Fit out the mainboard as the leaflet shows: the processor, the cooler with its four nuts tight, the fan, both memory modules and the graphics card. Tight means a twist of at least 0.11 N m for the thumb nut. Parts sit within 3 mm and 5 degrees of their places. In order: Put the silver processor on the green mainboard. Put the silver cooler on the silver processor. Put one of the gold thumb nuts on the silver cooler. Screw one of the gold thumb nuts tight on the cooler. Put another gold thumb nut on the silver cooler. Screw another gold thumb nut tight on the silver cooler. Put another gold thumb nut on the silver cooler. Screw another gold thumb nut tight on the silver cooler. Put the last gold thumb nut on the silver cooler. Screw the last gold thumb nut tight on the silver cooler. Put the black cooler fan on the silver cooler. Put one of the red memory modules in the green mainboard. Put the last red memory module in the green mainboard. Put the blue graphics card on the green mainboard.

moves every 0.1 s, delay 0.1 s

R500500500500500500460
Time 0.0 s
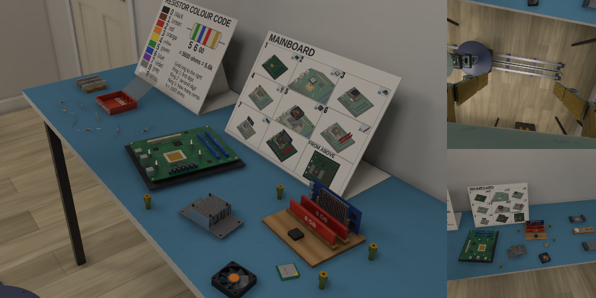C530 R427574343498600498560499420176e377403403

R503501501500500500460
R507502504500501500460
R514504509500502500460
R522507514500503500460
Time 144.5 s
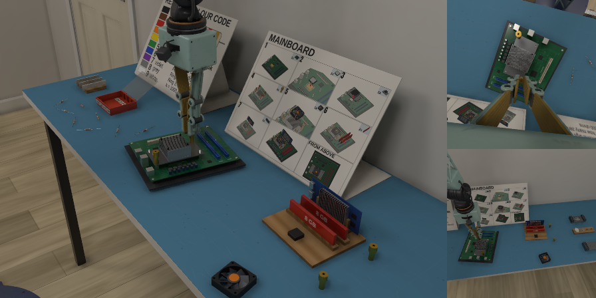C530 R481632511501600502436500577012e443437501

R500500500500500500514
R500500500500500500509
hold
hold
hold
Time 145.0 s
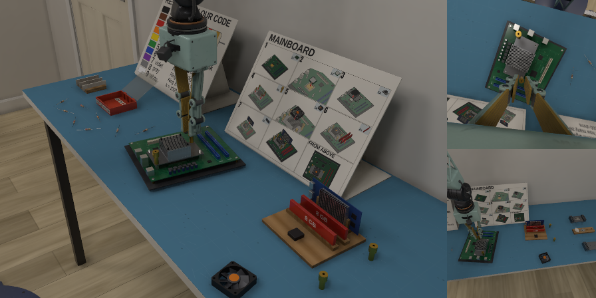C530 R481632511501600502436500577022e444437501

hold
R500500500500497500500
R500500500500484500500
R500500500500471500500
R500500500500464500500
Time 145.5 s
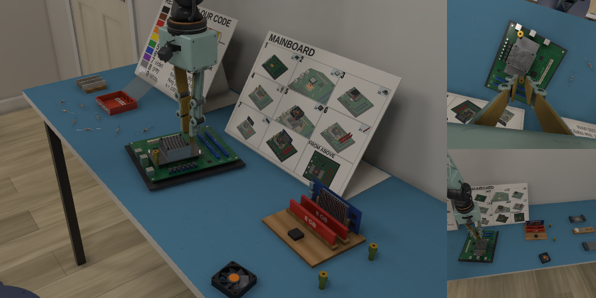C530 R481632511501600502429500571022e444437501

R500500500500464500500
R500500500500464500500
R500500500500464500500
R500500500500464500500
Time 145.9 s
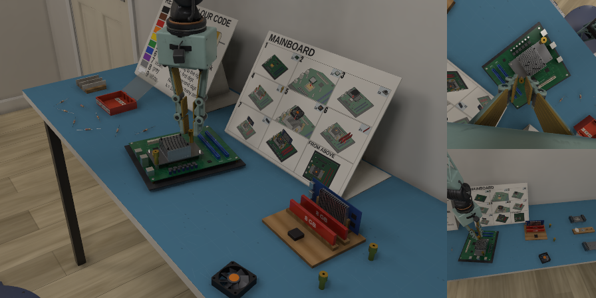C530 R480632511500600502403500526022e443437501

R500500500499464500500
R500500500499464500500
R500500500500464500500
R500500500500464500500
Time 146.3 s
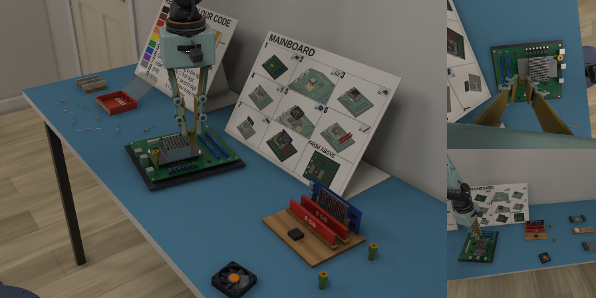C530 R480632510499600501404499473022e443437501

R500500500500464500500
R501500500500464500500
R501500500500464500500
R500500500500464500500
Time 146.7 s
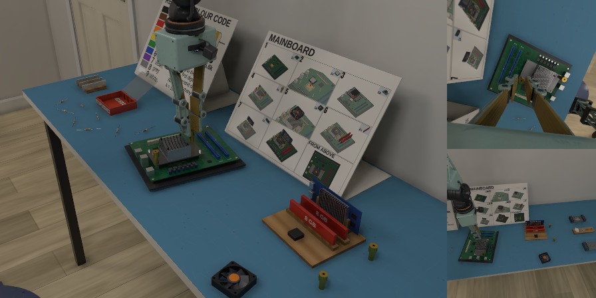C530 R480632510499600501430499428022e443437501

R499500500499464500500
R500500499499464500500
R500500500500464501500
R500500500500465501500
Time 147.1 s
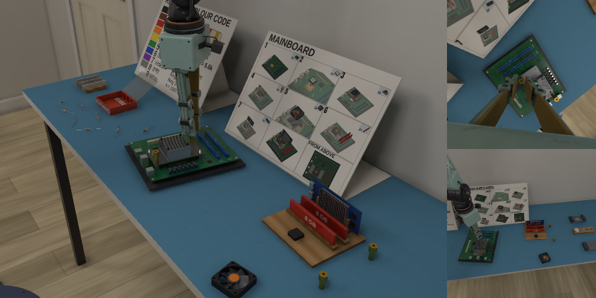C530 R480632509499600499476499403022e443437501

R500500500500465500500
R500500500500464500500
R500500500500464500500
R500500500500464500500
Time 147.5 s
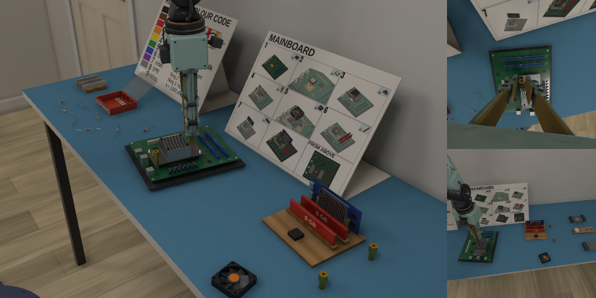C530 R481632509499600498527499404022e443437501

R500500500500469500500
R500500500500483500500
R500500500500495500500
hold
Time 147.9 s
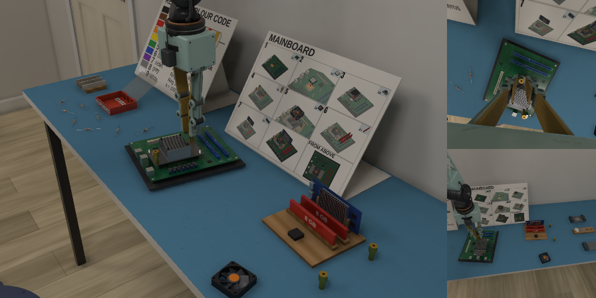C530 R481632509499600498564499423022e443437500

hold
hold
R500500500500500500478
hold
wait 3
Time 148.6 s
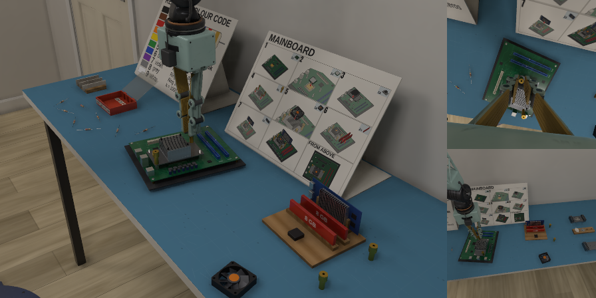C530 R481632509499600498564499423013e443437500

hold
hold
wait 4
R500500500500506500500
R500500500500519500500
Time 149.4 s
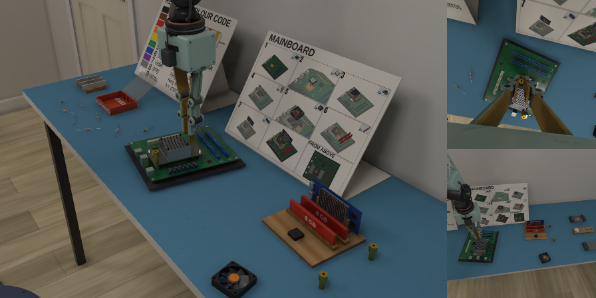C530 R481632509499600498564499423012e443437500

R500500500500531500500
R500500500500535500500
R500500500500536500500
R500500500500536500500
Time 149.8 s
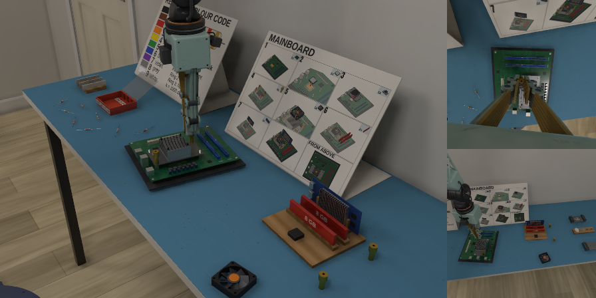C530 R481632509499600498525499403012e443437501

R500500500500536500500
R500500500500536500500
R500500500500536500500
R500500499500536499500
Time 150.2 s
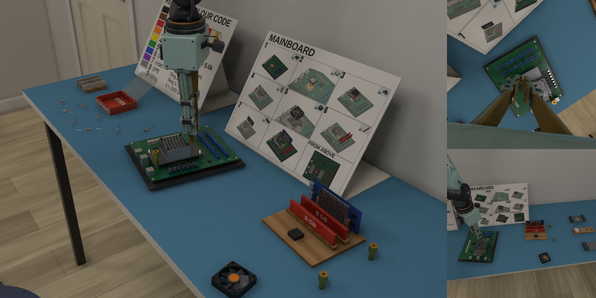C530 R480632509498600499473499404012e443437501

R500500499500536499500
R500500500500536500500
R500500500501536500500
R500500500501536500500
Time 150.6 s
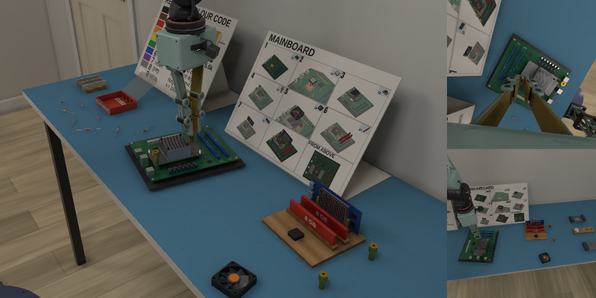C530 R480632510498600500428499431012e443437502

R500499500500536499500
R500499500500536500500
R500499501500536500500
R500499501500536500500
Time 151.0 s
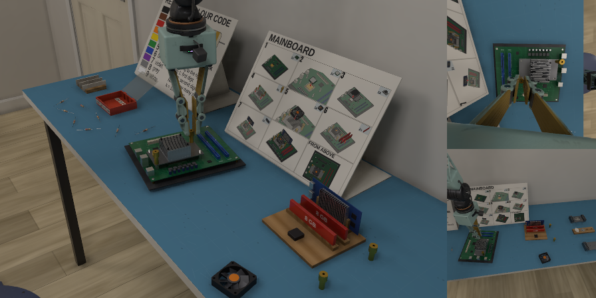C530 R480632510499600501403499476012e443437501

R500499500500536500500
R500499500501536499500
R499499500500536499500
R500499500500536500500
